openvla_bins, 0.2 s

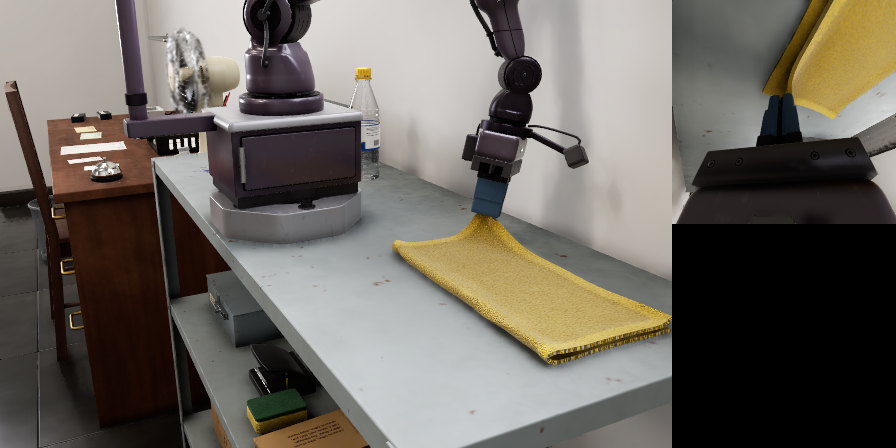R 212 -25 886, -18 95 24, -40 15 -90, 3. Camera 1153, -2 -95 -31

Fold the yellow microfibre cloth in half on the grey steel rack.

133 140 137 128 128 128 4
